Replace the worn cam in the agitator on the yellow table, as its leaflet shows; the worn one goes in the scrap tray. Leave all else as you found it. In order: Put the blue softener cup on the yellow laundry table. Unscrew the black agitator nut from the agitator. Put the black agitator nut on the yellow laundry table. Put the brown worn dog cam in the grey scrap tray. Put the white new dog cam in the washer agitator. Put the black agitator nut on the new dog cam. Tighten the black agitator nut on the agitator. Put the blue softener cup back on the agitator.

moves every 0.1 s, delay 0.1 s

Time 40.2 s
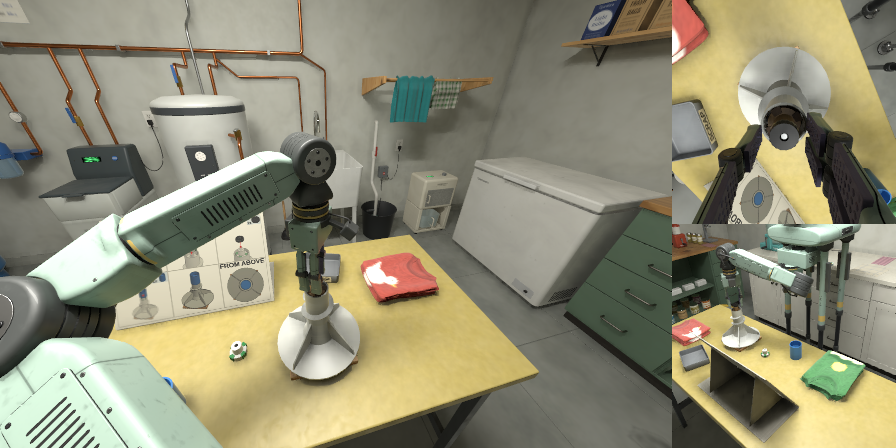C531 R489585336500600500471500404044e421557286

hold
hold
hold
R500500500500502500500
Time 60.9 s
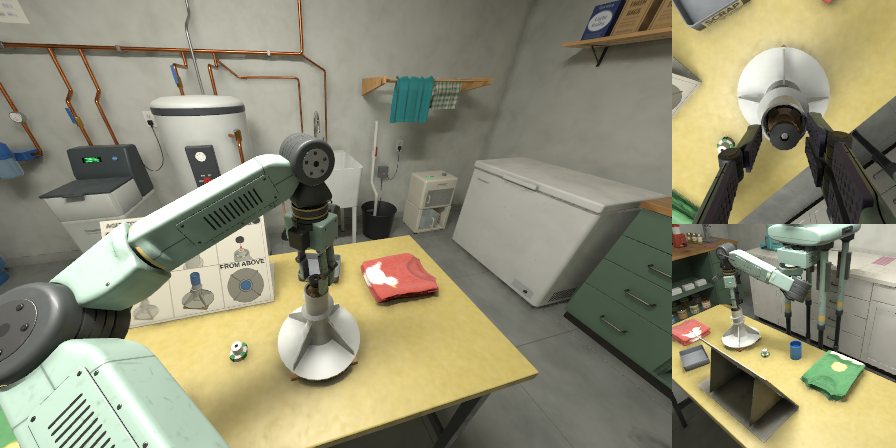C531 R489586336501600500585499448044e421562289

hold
hold
R500500500500503500500
R500500500500513500500
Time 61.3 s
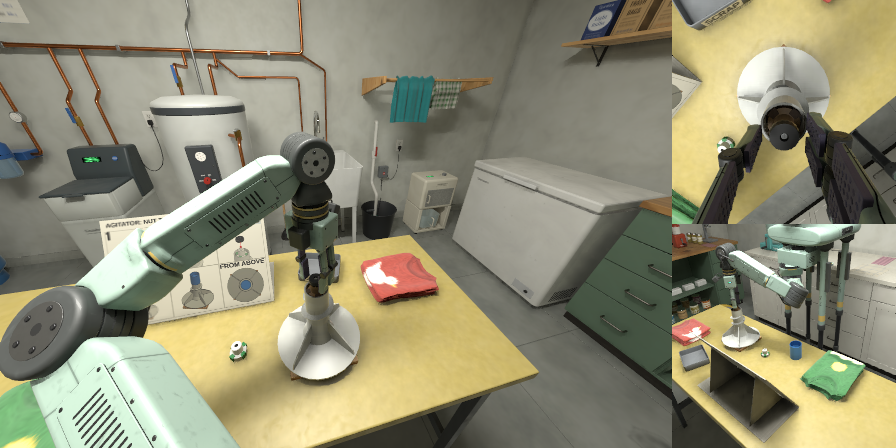C531 R489585336501600500585499448044e422565292

R500500500500523500500
R500500500500528500500
R500500500500530500500
R500500499500529500500
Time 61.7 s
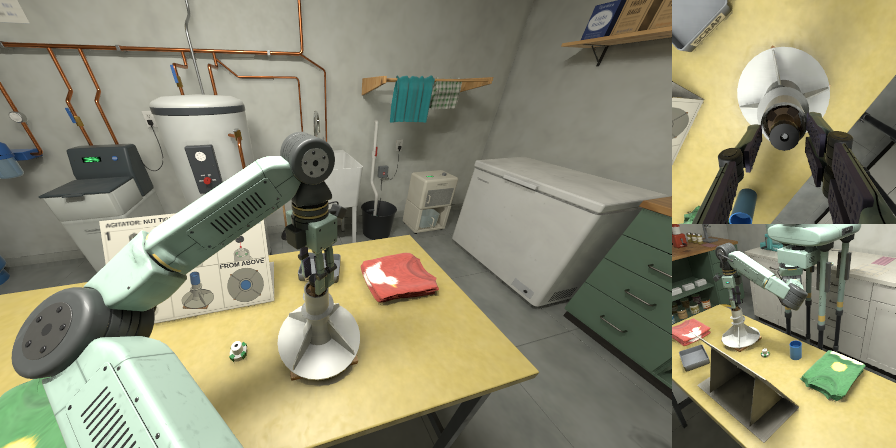C531 R489585336501600500568499427044e422568293

R501500500500529500500
R501500500500529500500
R500500500500530500500
R500500500500530500500
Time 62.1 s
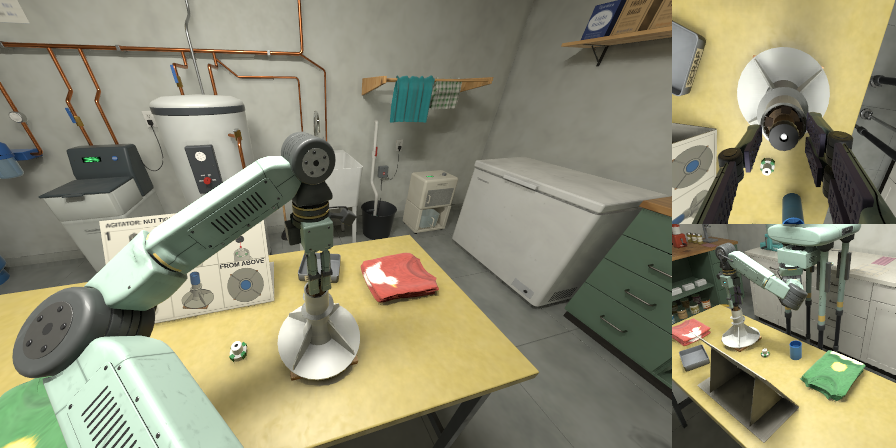C531 R489585336501600499533499406044e422567293

R500500500500529500500
R500500500500529501500
R500500500500529501500
R500500500500530500500
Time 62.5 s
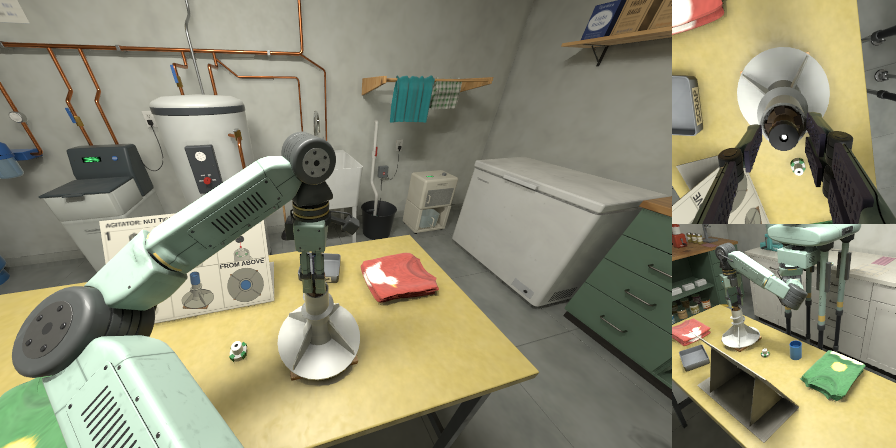C531 R489585336500600499491499400044e422567293

R500500500499530500500
R500500500500529500500
R501500501500529500500
R500500501500530500500
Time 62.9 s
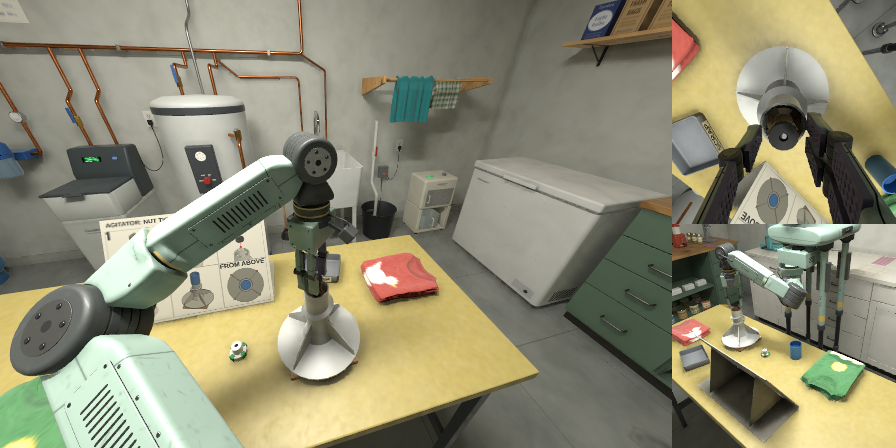C531 R489585336499600499452499412044e422566293

R500500500500529500500
R500500499500529500500
R500500500500530500500
R500500500500530500500
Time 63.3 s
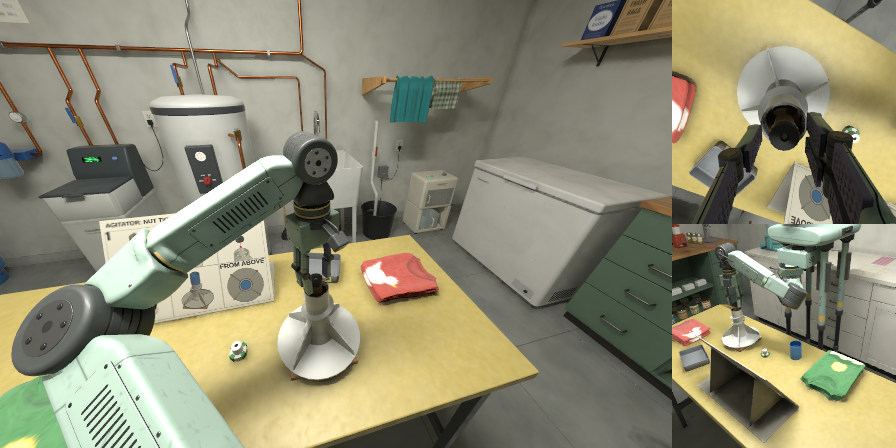C531 R489585336499600500420499440044e422567293

R500500500500529500500
R500500499500529500500
R500500500500529500500
R500500500500529500500
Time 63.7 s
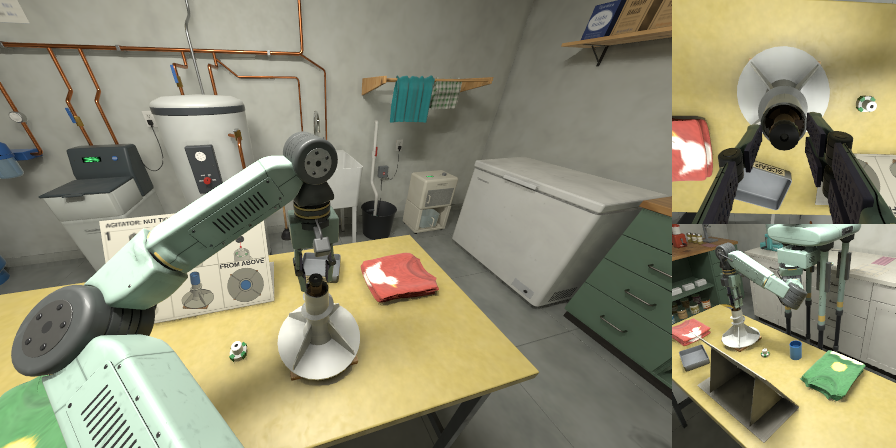C531 R489585336499600500402499478044e422567293

R500500500500530500500
R500500500500530500500
R500500500500529500500
R500500501500529501500
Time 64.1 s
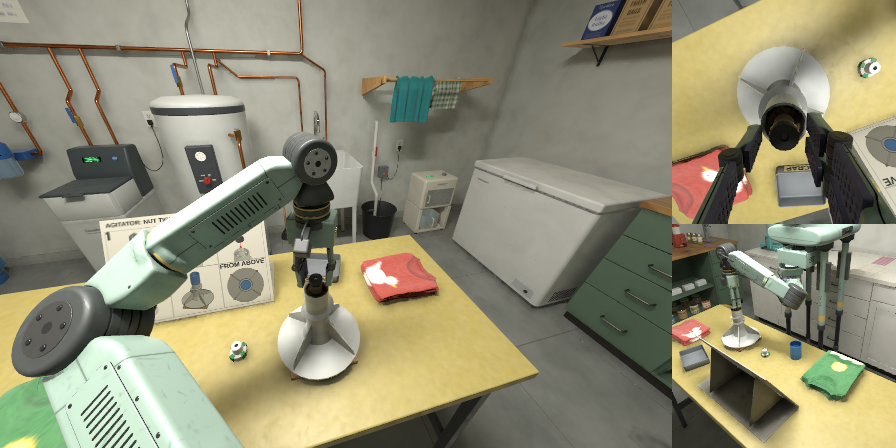C531 R488585336499600500402499520044e422567293

R500500500500527501500
R500500500500517500500
hold
hold
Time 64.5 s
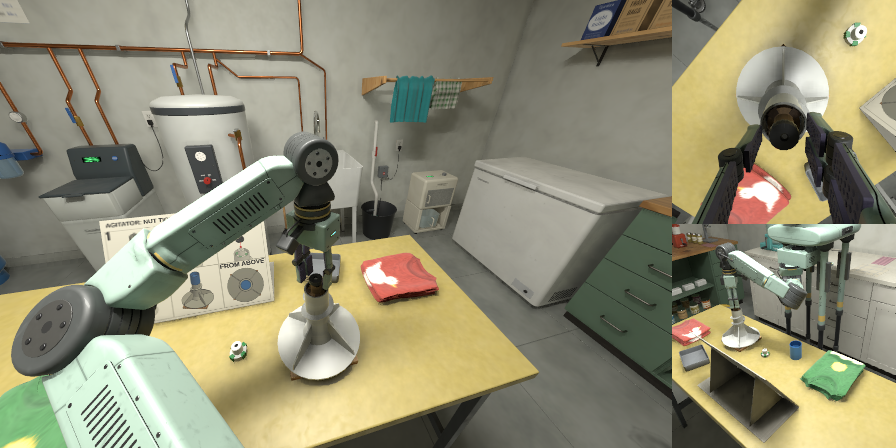C531 R489585337499600501415498552044e422567293

hold
hold
R499500500
hold
hold
